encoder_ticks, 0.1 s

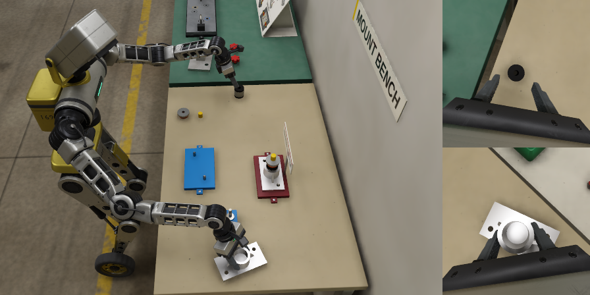R joints 54 40 -28 50 -144 72 22, 615 -505 40, 39 -22 -89, -48 -87 0, 61. L joints 53 33 -30 76 -142 94 25, 603 323 100, 36 7 -93, 18 -98 0, 68. Torso joints 430. Base. Camera 566 -1104 1319, -1 64 -76, 100 1 -1
2659,2498,1731,2613,406,2865,2299,61,2652,2421,1707,2910,430,3113,2335,68,430,0,0,2048

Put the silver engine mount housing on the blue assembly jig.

2671,2530,1738,2683,442,2921,2262,51,2650,2405,1695,2850,419,3060,2316,68,430,0,0,2048
